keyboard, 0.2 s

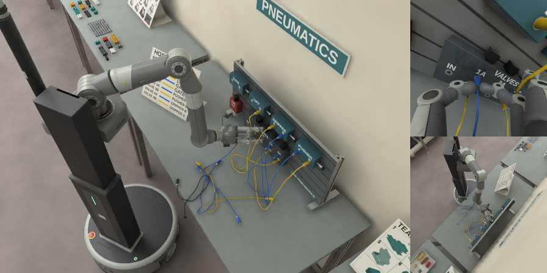R 196 1382 1200, 90 25 35, 43 -50 -75, 5, tips 0 -17 159, 30 94 176, 0 12 161, -30 95 176. Base. Camera 1515, -2 76 64, 100 2 0

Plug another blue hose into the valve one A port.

> d2 w1 x5
